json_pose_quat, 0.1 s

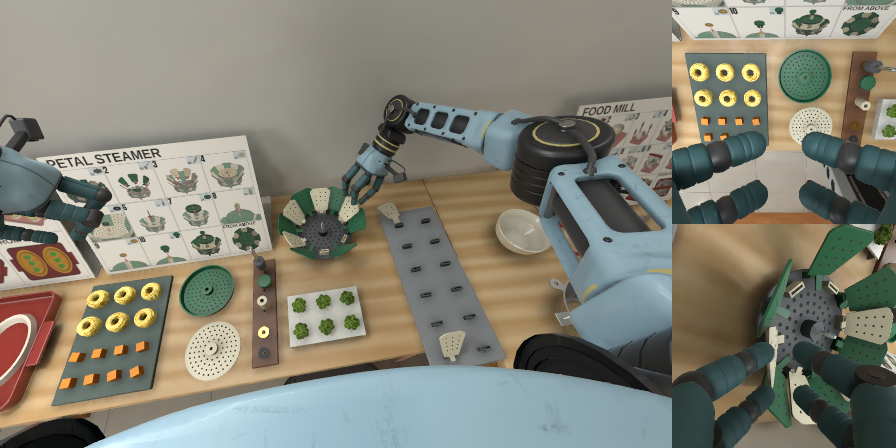R 536 -122 111, -27 50 -82, -36 74 57, 12, tips 18 -14 131, 19 14 131, -19 15 131, -19 -15 131. L 368 323 322, 0 0 -100, 0 -100 0, 20, tips 19 18 109, 19 -18 109, -19 -18 109, -19 18 109. Base. Head -9 57. Camera 123 -10 639, 53 -8 -84, -15 -99 0
{"right": {"position": [0.536, -0.122, 0.111], "rotation": [0.079, 0.218, -0.929, -0.287], "gripper": 0.012, "thumb": [0.018, -0.014, 0.131], "index": [0.019, 0.014, 0.131], "middle": [-0.019, 0.015, 0.131], "ring": [-0.019, -0.015, 0.131]}, "left": {"position": [0.368, 0.323, 0.322], "rotation": [0.000, -1.000, 0.000, 0.001], "gripper": 0.020, "thumb": [0.019, 0.018, 0.109], "index": [0.019, -0.018, 0.109], "middle": [-0.019, -0.018, 0.109], "ring": [-0.019, 0.018, 0.109]}, "base": [0.000, 0.000, 0.000], "head": [-0.152, 0.998]}

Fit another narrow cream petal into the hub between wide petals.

{"right": {"position": [0.534, -0.124, 0.120], "thumb": [0.018, -0.014, 0.132]}, "left": {"ring": [-0.019, 0.018, 0.110]}, "head": [-0.150, 0.998]}
